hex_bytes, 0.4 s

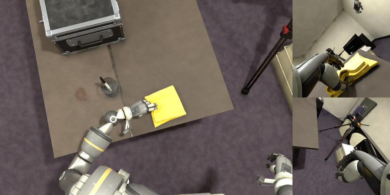R 453 928 -55, 0 100 0, 50 0 87, 11, tips 12 28 105, 20 51 105, 5 51 105, -8 34 55, -18 33 50. L 13 1144 184, 59 77 23, -72 64 -27, 39, tips 12 -13 104, 20 -65 106, 5 -65 106, -8 -34 55, -18 -33 50. Camera 1181, -1 98 21, 100 1 0

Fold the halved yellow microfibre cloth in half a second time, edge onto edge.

800800800800800800DCF8008008008008008008008008008008008008008008008387318C0800800800823800800800800800800800800800800800800800800800
